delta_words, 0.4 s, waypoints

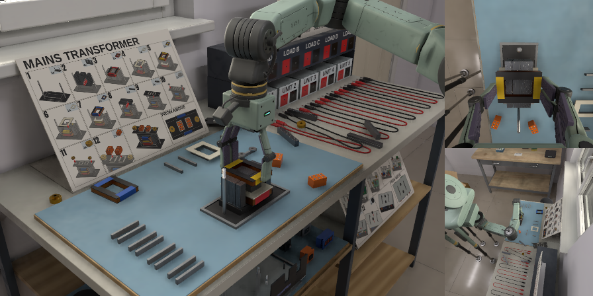R 47 418 773, 0 100 0, -74 0 67, 78. Base. Camera 512, 0 44 90, 100 0 0

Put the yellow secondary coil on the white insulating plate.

R left 1 down 21 away 1 tipaway 0 close 9 B500500500
